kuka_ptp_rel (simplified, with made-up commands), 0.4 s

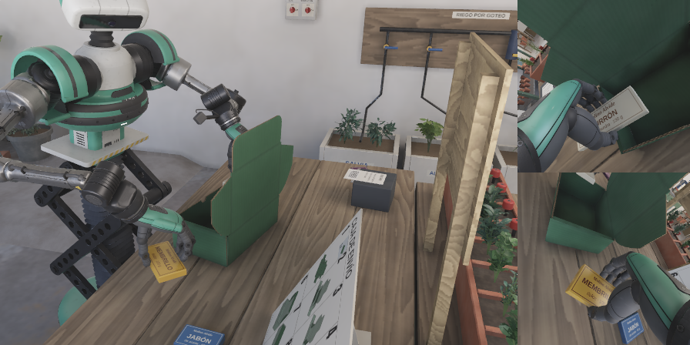R joints 49 70 -41 85 105 -68 -56, 515 -379 876, 0 0 -100, 53 85 0, 53, tips 16 8 125, 21 76 125, 4 76 126, -13 74 121, -28 71 109. L joints 64 21 -61 106 30 -97 61, 508 -6 905, -5 1 -100, -100 5 5, 50, tips 15 -13 124, 21 -78 125, 4 -78 125, -12 -78 122, -28 -74 109. Torso joints 230. Base. Camera 1022 -994 1406, -39 82 -41, 90 43 0

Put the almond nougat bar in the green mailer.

R: PTP_REL {A1 -3.10, A2 5.38, A3 0.29, A4 7.52, A5 -1.28, A6 7.30, A7 10.81}
R: GRIP(38.4)
L: PTP_REL {A1 1.51, A2 -11.62, A3 -4.20, A4 -10.16, A5 -4.65, A6 1.93, A7 2.06}
L: GRIP(35.2)
